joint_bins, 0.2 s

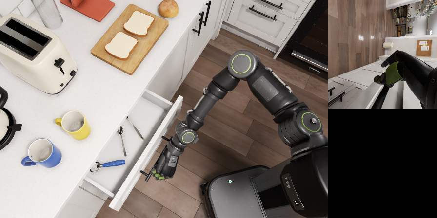R joints 103 78 39 109 -53 -3 -103, 478 -203 8, 60 -15 -79, 24 97 0, 23, tips 17 23 114, 18 75 113, 6 50 71, -12 46 64, -26 44 58. Torso joints 755. Camera 525 2 1108, -11 -38 -92, -97 25 2

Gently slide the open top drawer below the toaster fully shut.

100 126 158 112 131 135 126 85 128 128 128 128 128 128 128 128 128 128 128 128 128 128 128 128
